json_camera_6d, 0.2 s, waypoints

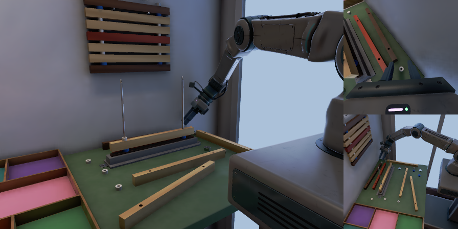R 61 30 1044, -66 75 12, -6 -21 98, 38. Base. Camera 315, -1 -98 -21
{"arm": {"position": [0.061, 0.030, 1.044], "rotation": [-0.752, -0.633, -0.183, -0.061, -0.210, 0.976], "gripper": 0.038}, "base": [0.000, 0.000, 0.000]}

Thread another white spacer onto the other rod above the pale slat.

{"arm": {"position": [0.060, 0.040, 1.046], "rotation": [-0.752, -0.633, -0.184, -0.061, -0.211, 0.976], "gripper": 0.038}, "base": [0.000, 0.000, 0.000]}
